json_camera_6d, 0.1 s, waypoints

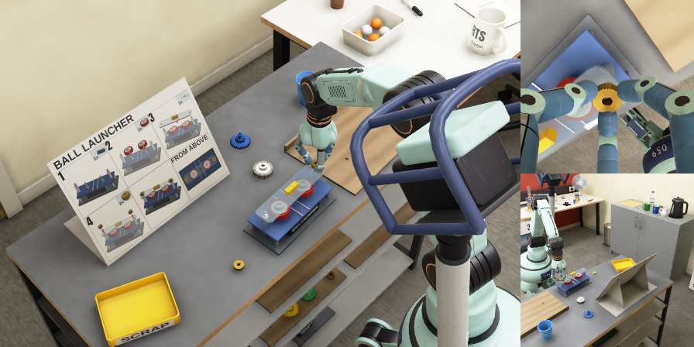R 143 -29 1693, 2 67 74, 92 27 -27, 20, tips 0 -18 146, 16 9 146, -15 9 146. Base. Camera 1367, -2 -67 -75
{"arm": {"position": [0.143, -0.029, 1.693], "rotation": [0.380, -0.692, 0.614, 0.925, 0.272, -0.267], "gripper": 0.020, "thumb": [0.000, -0.018, 0.146], "index": [0.016, 0.009, 0.146], "middle": [-0.015, 0.009, 0.146]}, "base": [0.000, 0.000, 0.000]}

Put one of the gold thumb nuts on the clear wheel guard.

{"arm": {"position": [0.143, -0.028, 1.694], "rotation": [0.732, -0.513, 0.447, 0.681, 0.538, -0.497], "gripper": 0.006, "thumb": [0.000, -0.017, 0.145], "index": [0.013, 0.008, 0.145], "middle": [-0.014, 0.008, 0.145]}, "base": [0.000, 0.000, -0.001]}
